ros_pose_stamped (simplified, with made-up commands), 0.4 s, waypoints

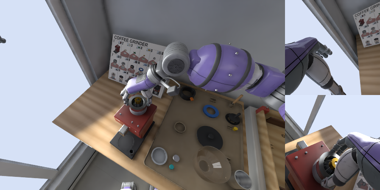R 333 26 215, 0 0 -100, 10 100 0, 68, tips 15 5 124, 24 88 126, 6 89 125, -10 42 57. L 356 449 415, 9 0 -100, -100 0 -9, 96, tips 15 12 123, 21 -106 124, 4 -106 125, -13 -107 122. Base. Head 1 51. Camera 77 1 580, 63 1 -78, 2 -100 0
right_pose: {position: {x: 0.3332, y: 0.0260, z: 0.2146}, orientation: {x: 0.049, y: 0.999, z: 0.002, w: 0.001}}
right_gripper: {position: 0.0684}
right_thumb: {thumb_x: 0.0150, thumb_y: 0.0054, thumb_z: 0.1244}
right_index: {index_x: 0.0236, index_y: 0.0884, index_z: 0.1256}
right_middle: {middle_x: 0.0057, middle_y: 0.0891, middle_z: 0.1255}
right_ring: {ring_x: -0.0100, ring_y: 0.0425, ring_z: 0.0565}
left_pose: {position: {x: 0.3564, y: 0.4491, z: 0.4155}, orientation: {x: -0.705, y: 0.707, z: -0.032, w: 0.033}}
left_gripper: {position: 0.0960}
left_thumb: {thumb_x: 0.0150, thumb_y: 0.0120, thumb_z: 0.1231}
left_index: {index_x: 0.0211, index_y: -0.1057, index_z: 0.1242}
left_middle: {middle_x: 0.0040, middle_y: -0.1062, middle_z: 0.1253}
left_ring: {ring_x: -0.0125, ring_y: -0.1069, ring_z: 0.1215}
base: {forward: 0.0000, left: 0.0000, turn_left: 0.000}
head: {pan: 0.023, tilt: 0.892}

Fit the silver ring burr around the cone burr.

right_pose: {position: {x: 0.3340, y: 0.0264, z: 0.2215}, orientation: {x: 0.049, y: 0.999, z: 0.002, w: 0.001}}
right_gripper: {position: 0.0813}
right_thumb: {thumb_x: 0.0151, thumb_y: -0.0031, thumb_z: 0.1243}
right_index: {index_x: 0.0237, index_y: 0.0955, index_z: 0.1259}
right_middle: {middle_x: 0.0057, middle_y: 0.0960, middle_z: 0.1255}
right_ring: {ring_x: -0.0100, ring_y: 0.0415, ring_z: 0.0595}
left_pose: {position: {x: 0.3563, y: 0.4492, z: 0.4155}, orientation: {x: -0.705, y: 0.707, z: -0.032, w: 0.033}}
